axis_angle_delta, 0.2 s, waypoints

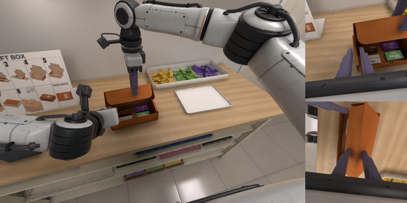R 538 -21 1021, 0 7 -100, 100 6 1, 36. L 477 105 977, 78 1 -62, 3 -100 2, 20. Base. Camera 148 -18 1327, 69 -15 -71, -22 -98 0

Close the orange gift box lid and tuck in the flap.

right position: 0.1 0.0 -0.5; rotation: -0.02 -0.75 -0.66 0.4; gripper: 3.4
left position: -0.8 1.2 -2.0; rotation: -0.46 0.80 -0.38 15.8; gripper: 0.0
base: 0.0 0.0 -0.1
